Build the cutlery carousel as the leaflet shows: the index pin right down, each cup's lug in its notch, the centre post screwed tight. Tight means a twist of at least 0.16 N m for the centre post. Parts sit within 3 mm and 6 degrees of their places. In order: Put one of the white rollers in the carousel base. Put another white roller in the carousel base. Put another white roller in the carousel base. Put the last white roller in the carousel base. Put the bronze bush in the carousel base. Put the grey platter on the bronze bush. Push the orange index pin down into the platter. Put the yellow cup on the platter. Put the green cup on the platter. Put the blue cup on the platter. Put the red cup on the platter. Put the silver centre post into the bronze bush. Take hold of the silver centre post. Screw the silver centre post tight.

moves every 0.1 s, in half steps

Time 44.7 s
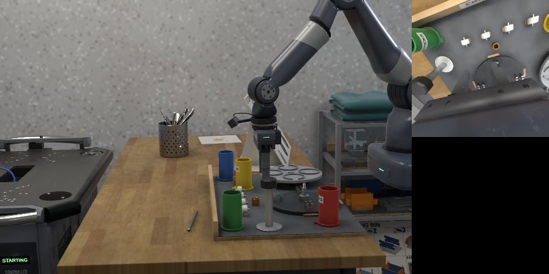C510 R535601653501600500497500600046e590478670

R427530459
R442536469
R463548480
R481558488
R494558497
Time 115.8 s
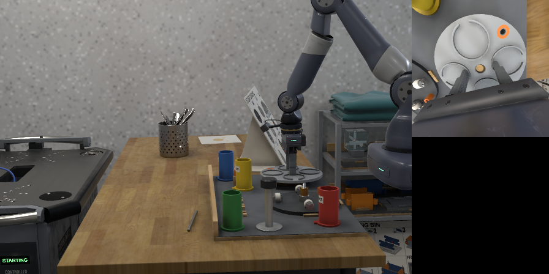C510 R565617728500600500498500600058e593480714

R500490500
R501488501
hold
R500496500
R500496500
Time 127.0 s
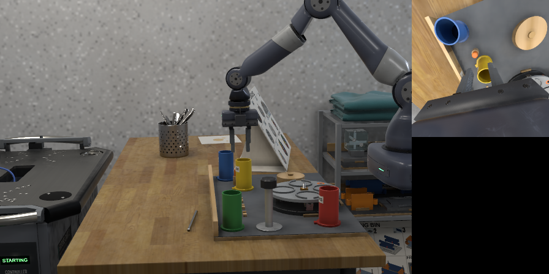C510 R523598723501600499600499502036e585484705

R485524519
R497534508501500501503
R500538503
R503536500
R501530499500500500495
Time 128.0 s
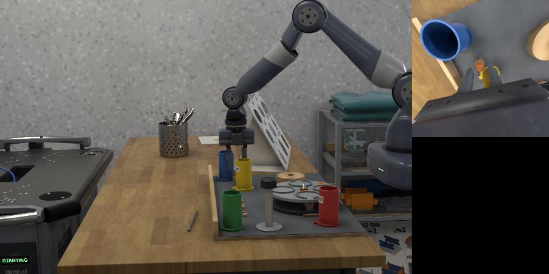C510 R521613725500600500600500502034e577493708

R501520501
R503516500
R501508499
R501502499
hold
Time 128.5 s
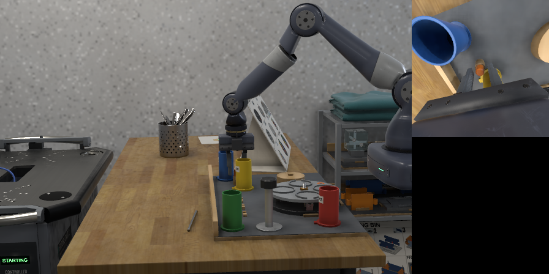C510 R521617725500600500600500502034e575496709

hold
R503500500499500501493
hold
R501498501500500500493
R500498500501500501493
hold
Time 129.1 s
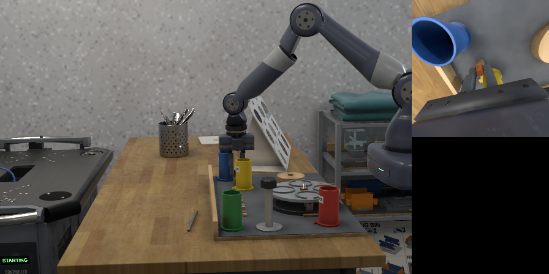C510 R521617726500600500600500502020e576496709

R503498500500500500493
hold
R503498500500500500493
hold
R503498500500500500493
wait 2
R503488500
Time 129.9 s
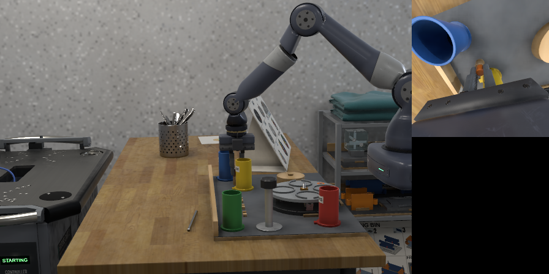C510 R521617725499600500600501502016e576495709

R503476500
R501470501
R501470501
R503472500
R503468500
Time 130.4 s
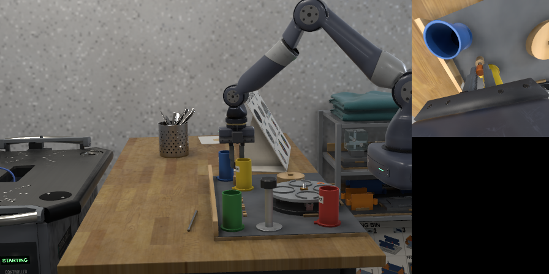C510 R521610726499600500600501502016e578491708

R508464500
R518464499
R538472497
R560482497
R571486494
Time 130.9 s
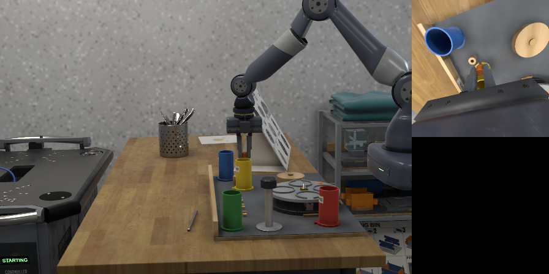C510 R529603725499600500600501502016e586483707

R572488493
R573488482
R571490468
R569494451
R566498439
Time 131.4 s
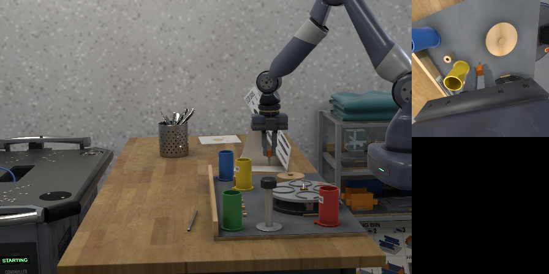C510 R549600718499600500600501502016e596473703

R564500433
R561500433
R561498433
R562498432499500499500
R564498430
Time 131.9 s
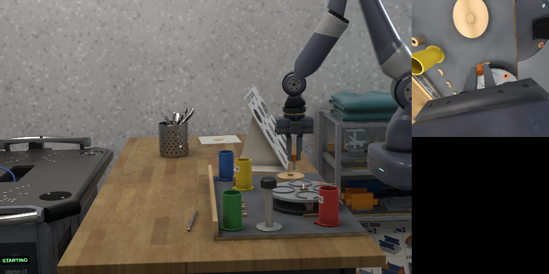C510 R565600699499600500600501502016e605467693

R561498433
R553498440
R546500450
R537500461
R528500471
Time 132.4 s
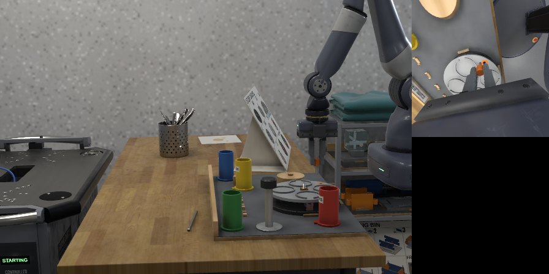C510 R579600684500600500600500502016e611463685

R516506482
R507514493
R501516499
R500514500
R500510500
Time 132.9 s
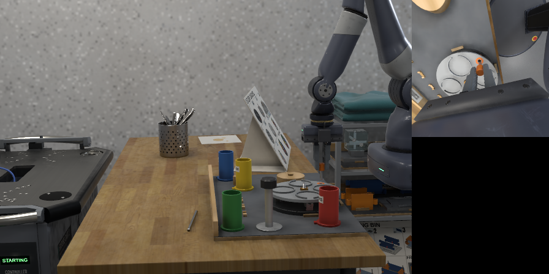C510 R581603681500600500600500502016e608465683

hold
hold
R501498501
hold
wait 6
R499502501
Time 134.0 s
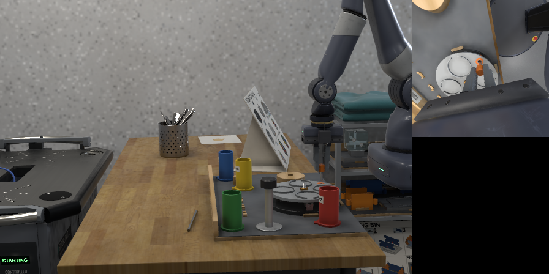C510 R581604681500600500600500502016e608465683

R497504503
R497506503
R499508501
R501508501
R501508501
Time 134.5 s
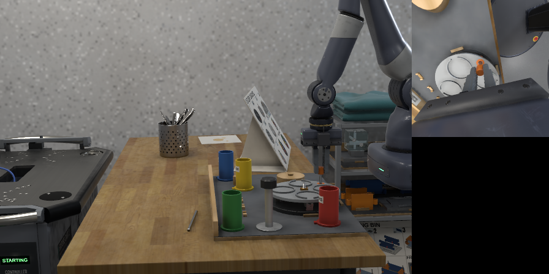C510 R581606682500600500600500502016e605466683

R500510500
R500510500
R500510500
R501510501
R501510501
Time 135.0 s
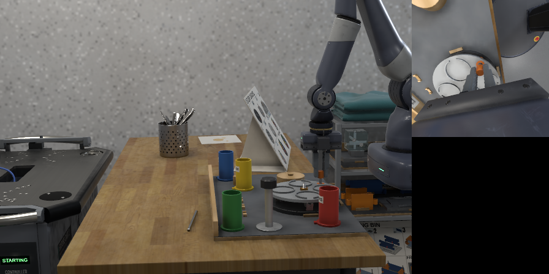C510 R581609682500600500600500502016e602468683

R501508501
hold
hold
R500500500
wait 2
R500502500
R500506500
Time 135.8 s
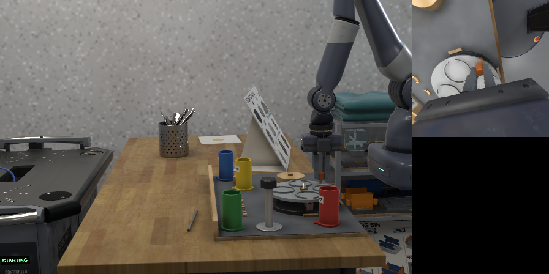C510 R581610682500600500600500502016e600469683

R500508500
R500508500
R500508500
R500508500
R499508501
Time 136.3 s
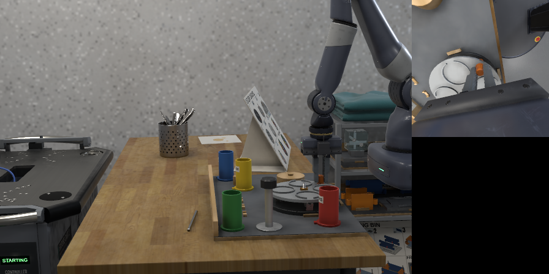C510 R581613682500600500600500502016e597471683

R499506501
R500504500
hold
hold
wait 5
R500504500500500500514
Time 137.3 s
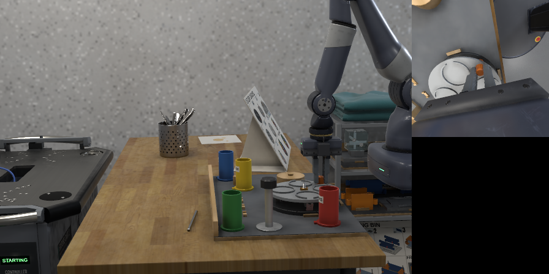C510 R581613682500600500600500502018e596472683

R500504500500500500508
hold
R501498501
hold
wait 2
R501486501
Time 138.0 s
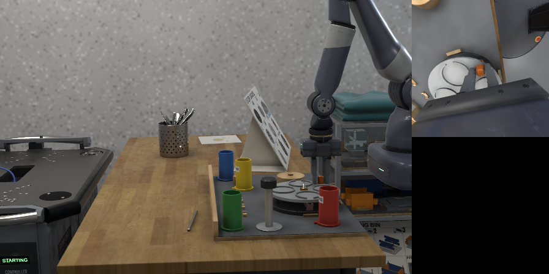C510 R580613682500600500600500502024e596472683

R501470499500500500505
R503460500
R501456501500500500507
R496450504
R486448508500500500505
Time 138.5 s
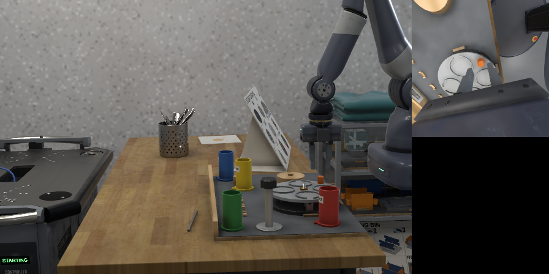C510 R580601682500600500600500502038e609465684

R464464523
R440482536500500500506
R429494541
R423498543500500500505
R422498545
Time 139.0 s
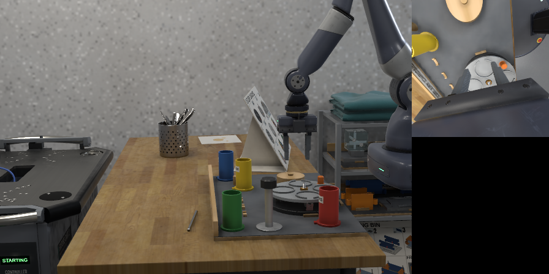C510 R562597692500600499600500502050e607466689

R423498543501500501505
R422496545
R423496543500500500506
R423496543
R426498544501500501504
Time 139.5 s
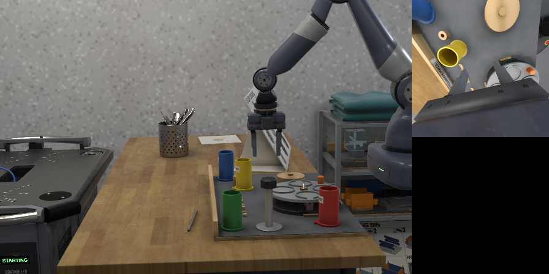C510 R541597704500600499600500502065e596473695

R432498541
R438498536500500500503
R449500530
R462506524
R480516513
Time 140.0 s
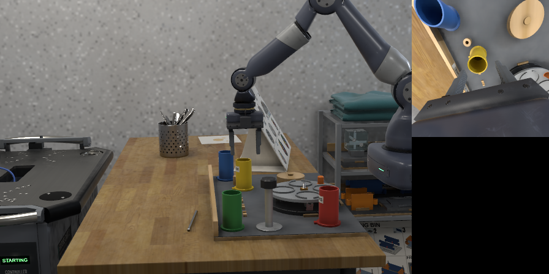C510 R527598712500600500600500502068e587480699

R493526504
R500530500
R500530500
R503530500
R501530499
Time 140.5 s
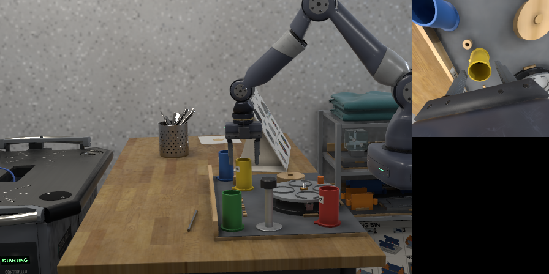C510 R526606712500600500600500502068e582485700

R501528499
R500522500
R501512501
hold
R503498500
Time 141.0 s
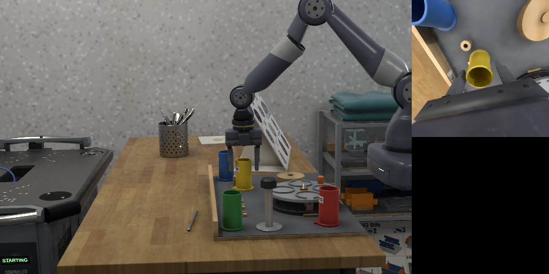C510 R526611712500600500600500502068e580488701

hold
hold
hold
R501498501500500500494
hold
R500498500501500501494
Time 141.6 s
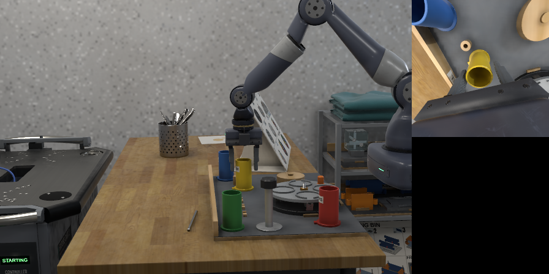C510 R526610713500600500600500502059e580487701

R501500499501500501494
R503500500500500500494
R503498500500500500494
R501498501499500501494
R500498500499500501494
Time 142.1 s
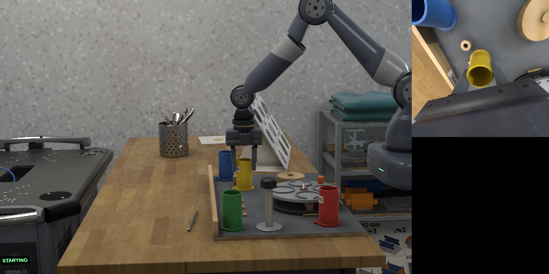C510 R526610712499600500600501502049e580487701

hold
R503500500500500500494
hold
hold
R503486500
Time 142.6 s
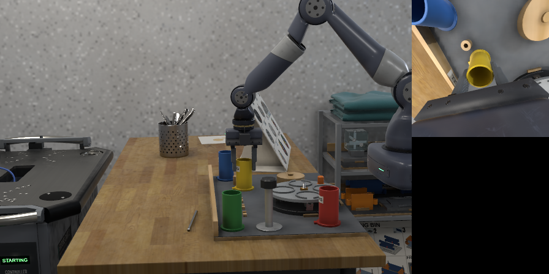C510 R526610712499600500600501502049e580487701

R503470500
R501452501
R503442500
R504436496
R506438489500498500500
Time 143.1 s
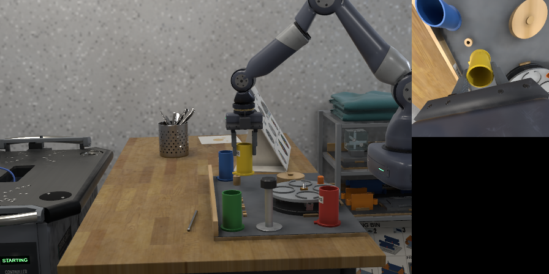C510 R527596712499600500600501502049e587480699

R511452482500490500500
R518472475500480500500
R524486467500472500500
R530494462500470500500
R532496457500468500500
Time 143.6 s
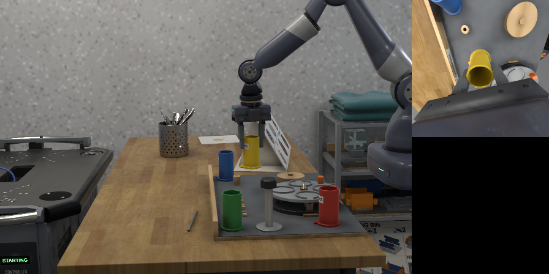C510 R533591703499600500597501524049e593474695

R532498455499468499500
R532498455499468499500
R530498456500470500500
R530498456500468500500
R533500456500468500500
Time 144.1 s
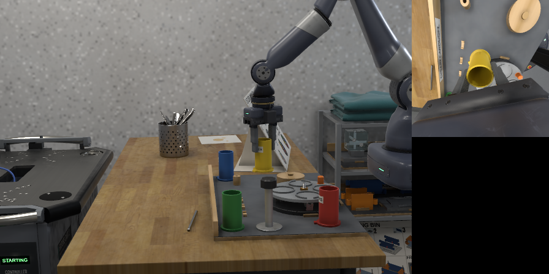C510 R541591691500600500585500553049e598471689

R533498456500468500500
R533498456500468500500
R530498456500468500500
R530500456499470499500
R530500456499470499500
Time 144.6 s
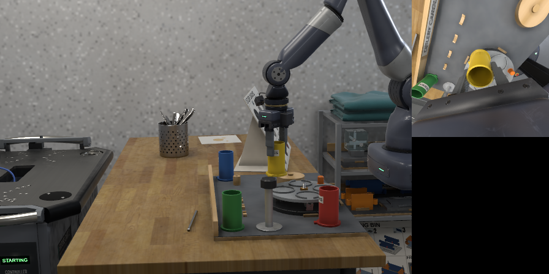C510 R549591678500600500565500576049e603468683

R532498455500468500500
R533498456500468500500
R533498456497468500500
R530498456497468500500
R530498456500468500500
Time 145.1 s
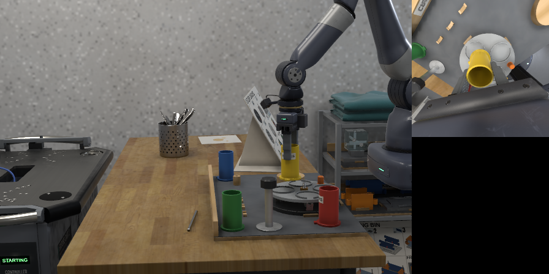C510 R557590666500600500539500592049e608465678

R532498457500470500500
R532500457500470500500
R530500459500470500500
R527500462499472499500
R521500470499478499500
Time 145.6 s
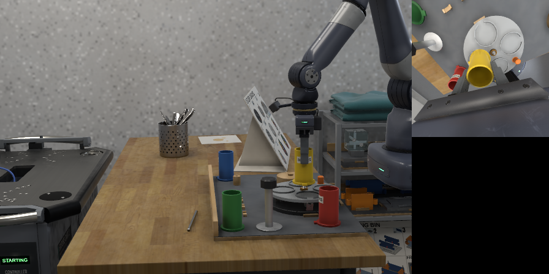C510 R565591654500600500513500599049e612464673

R515502481500484500500
R510508488500490500500
R507512493499494501500
R503516497
R500516500
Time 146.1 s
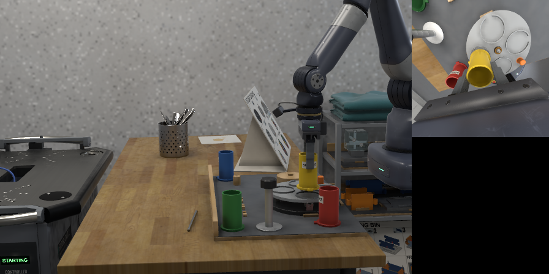C510 R567594651500600500506500600049e611465671

R500518500
R501518501
R501510501
hold
hold
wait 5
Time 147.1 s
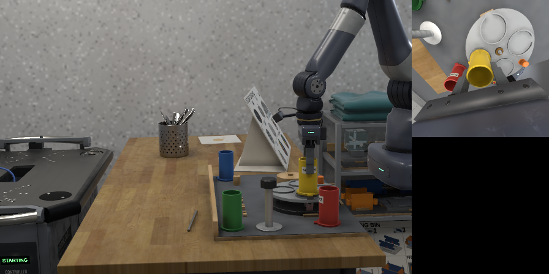C510 R567597651500600500506500600049e608467669

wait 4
R500502503
R500506503
R501506501
R501506501
R501506501
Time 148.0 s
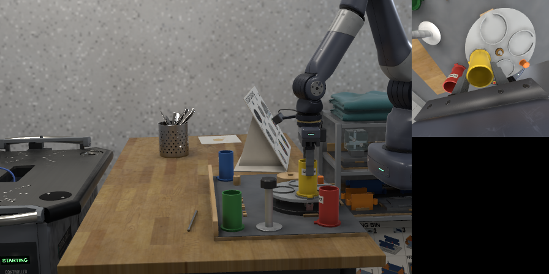C510 R566598651500600500506500600049e607467669

R501506501
hold
R501502501
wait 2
R501502501500500500519
hold
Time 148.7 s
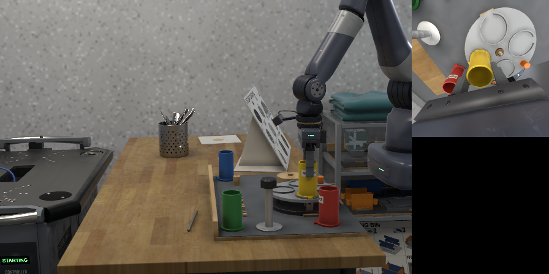C510 R566599651500600500506500600051e606468669

hold
hold
hold
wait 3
R500486503
R500472503
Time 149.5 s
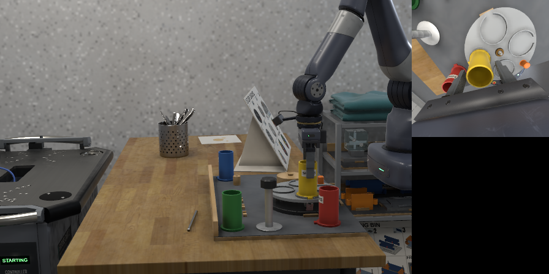C510 R566598652500600500506500600068e607467669

R501460501
R501456501
R499454499
R492456497
R474472486
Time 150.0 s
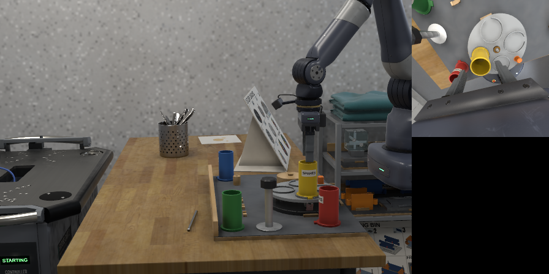C510 R566587651500600500506500600068e615463673

R454490474
R438500465
R429502462
R428504460
R427504459
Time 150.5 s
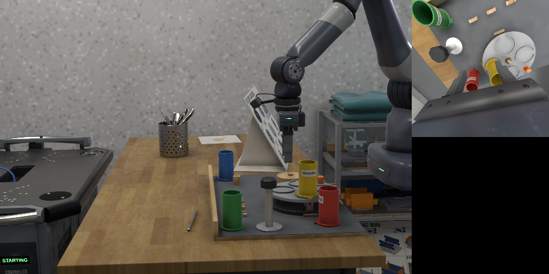C510 R549586642500600500506500600068e605469667

R425502460
R427500462
R428500460
R428502460
R428502460
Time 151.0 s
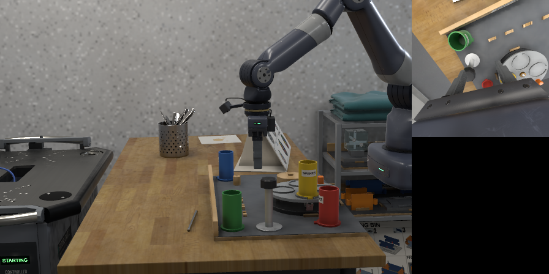C510 R528587630500600500506500600068e591480660

R431502463
R443506468
R459514476
R475526485
R486534494
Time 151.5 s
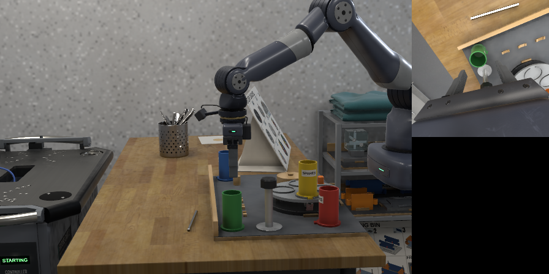C510 R514591622500600500506500600068e582492655

R496538498
R501538501
R503536503
R503532503
R503528503
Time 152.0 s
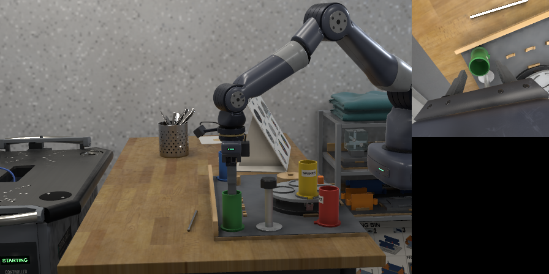C510 R513601622500600500506500600068e578498653

R501526501
R501528501
R501528501
R501524501
R501520501
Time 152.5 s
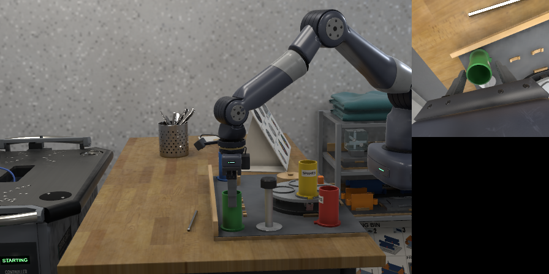C510 R513609622500600500506500600068e576502652

R500510503
hold
R503498503
hold
R501498501500500500494
hold
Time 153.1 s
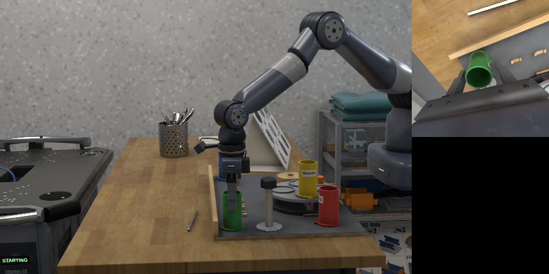C510 R513611622500600500506500600067e576503652

hold
R503498503500500500494
hold
R501498501500500500494
hold
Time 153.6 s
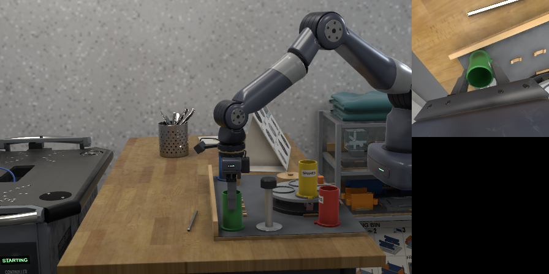C510 R513611622500600500506500600050e576503652

R501498501500500500494
hold
R503498503500500500494
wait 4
R504496502
hold
